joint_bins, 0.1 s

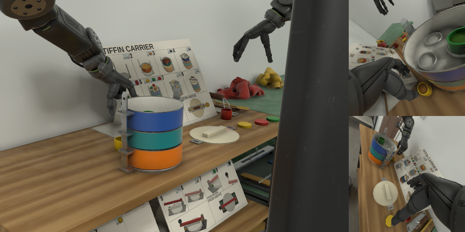R joints 45 44 -53 92 83 -64 -42, 516 -155 242, 0 0 -100, 28 96 0, 81, tips 13 -10 103, 18 89 104, 3 89 105, -11 90 102, -24 88 86. L joints 37 55 -67 85 96 -38 -56, 467 244 117, 0 -1 -100, -43 90 0, 48, tips 13 -9 105, 20 -69 105, 5 -69 105, -8 -34 55, -18 -33 50. Torso joints 938. Base. Camera -537 379 414, 92 -26 -29, -26 -96 3

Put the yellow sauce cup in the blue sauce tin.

128 128 128 128 128 128 128 255 128 128 128 128 128 128 128 128 128 128 128 128 128 128 128 125 123 129 120 130 129 121 151 128 128 128 128 128 128 128 128 128 128 128 128 128 128 128 128 128 128 128
